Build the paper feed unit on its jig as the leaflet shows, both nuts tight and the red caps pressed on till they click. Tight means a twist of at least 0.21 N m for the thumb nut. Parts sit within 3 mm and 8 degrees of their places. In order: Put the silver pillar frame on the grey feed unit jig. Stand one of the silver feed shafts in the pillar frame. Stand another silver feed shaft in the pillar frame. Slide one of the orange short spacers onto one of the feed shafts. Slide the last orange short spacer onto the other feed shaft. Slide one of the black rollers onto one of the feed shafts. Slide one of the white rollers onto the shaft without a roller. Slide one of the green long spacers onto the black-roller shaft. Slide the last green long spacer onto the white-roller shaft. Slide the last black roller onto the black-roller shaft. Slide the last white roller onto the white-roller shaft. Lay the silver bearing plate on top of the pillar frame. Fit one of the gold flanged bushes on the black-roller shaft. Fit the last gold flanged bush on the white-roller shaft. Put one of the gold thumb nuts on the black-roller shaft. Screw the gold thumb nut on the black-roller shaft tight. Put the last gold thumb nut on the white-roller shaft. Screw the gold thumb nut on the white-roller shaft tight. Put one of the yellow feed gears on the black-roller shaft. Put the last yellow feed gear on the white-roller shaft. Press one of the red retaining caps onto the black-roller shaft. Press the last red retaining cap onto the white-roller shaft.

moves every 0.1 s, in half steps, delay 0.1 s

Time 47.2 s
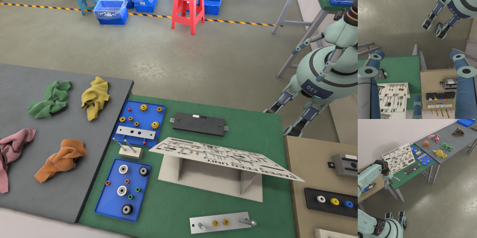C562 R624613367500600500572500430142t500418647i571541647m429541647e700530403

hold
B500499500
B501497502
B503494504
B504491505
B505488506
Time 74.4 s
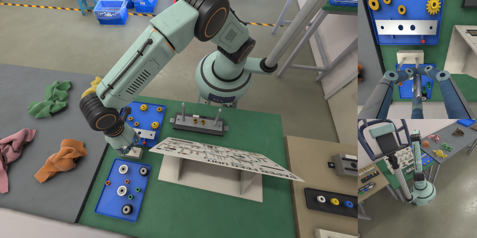C562 R450652301500600500577500436004t500491646i509505646m491505646e513560352

hold
R499474502
R497450500
R500442503
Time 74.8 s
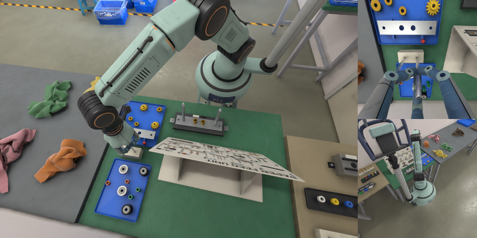C562 R449649301500600500577500436003t500491646i509505646m491505646e513559353

R506448509
R526454519
R551460532
R574458541
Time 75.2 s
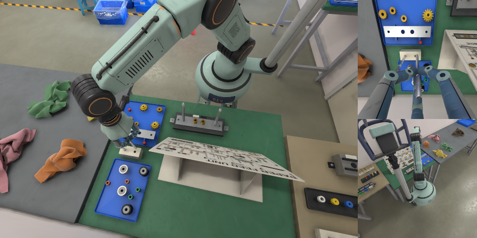C562 R453638304500600500577500436003t500491646i509505646m491505646e517554356

R589458544
R592462546
R592468546
R596474542
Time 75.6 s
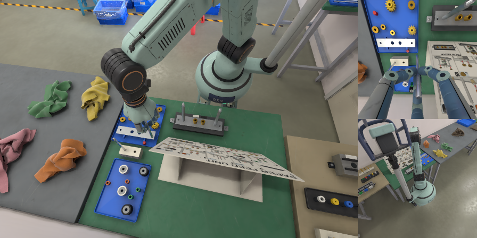C562 R472630313499600500577500436003t500491646i509505646m491505646e533541366

R600482539
R603496542
R603506545
R602514546
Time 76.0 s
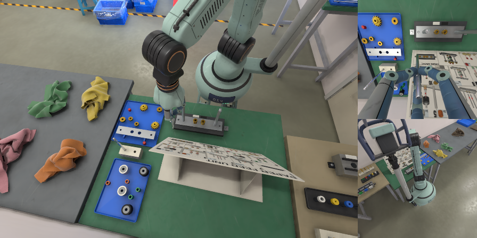C562 R494627322499600500577500436003t500491646i509505646m491505646e549533379

R598518548
R590522550
R579524547
R556520535
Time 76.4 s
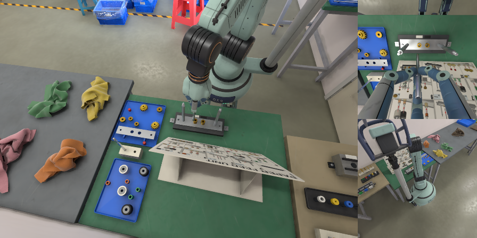C562 R514631333499600500577500436003t500491646i509505646m491505646e561530393

R534514522
R513508512
R505506506
R500502503
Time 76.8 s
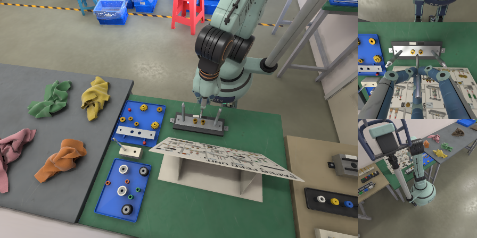C562 R521634338500600500577500436003t500491646i509505646m491505646e565530400

hold
hold
hold
hold
R507514500
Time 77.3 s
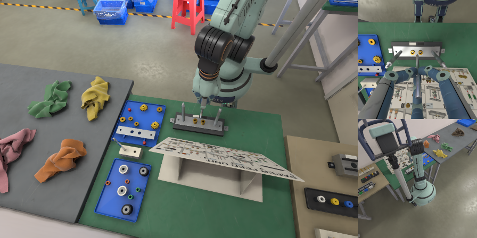C562 R521634338500600500577500436003t500491646i509505646m491505646e565530400

R516530502
R517538500497500500500
R513538499
R507534500
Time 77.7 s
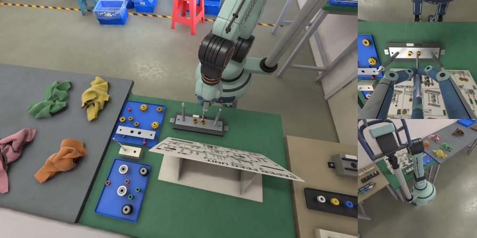C562 R524641338500600499577500436003t500491646i509505646m491505646e564530399

R502528501
R498524499
R498520499
R500512500
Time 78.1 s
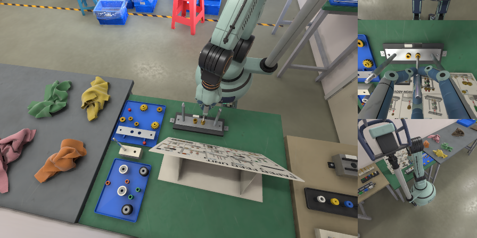C562 R524647338500600499577499436003t500491646i509505646m491505646e562530395

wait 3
Rt500505497i494497496m507496496
Rt500501500i499500500m501500500
Rt500498500i502501500m498501500
Rt500496500i503502500m496502500
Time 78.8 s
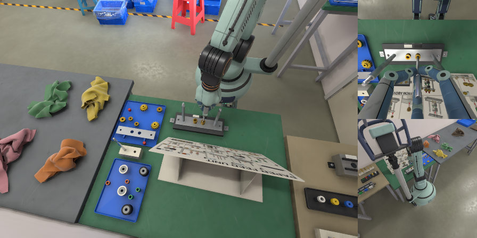C562 R524648338500600499577499436005t500490646i510506646m491506647e561530394

Rt500490500i508504500m492504500
Ri508504500m493504500
Ri505503500m495503500
hold
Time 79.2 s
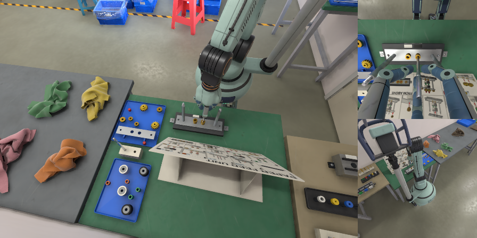C562 R524648338500600499577499436022t500481646i517509646m484509647e561530394

R500488500
R499464502
R500438503
R502424504
